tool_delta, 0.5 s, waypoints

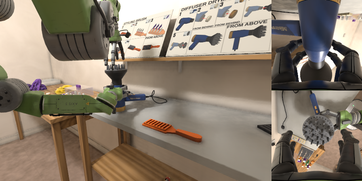R -108 16 797, 0 99 16, -26 15 -95, 126, tips 18 -75 147, 18 74 147, -18 74 147, -18 -74 146. L -108 175 800, 8 0 100, -100 0 8, 68, tips 18 43 146, 18 -42 146, -18 -34 146, -18 35 146. Base. Camera 293, -1 22 97, 100 4 0

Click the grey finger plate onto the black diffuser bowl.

R637624462540504519500t500501500i500500499m500499499r500500500 L499499499500500500485t500472494i501541488m501540485r501459485 B500500500
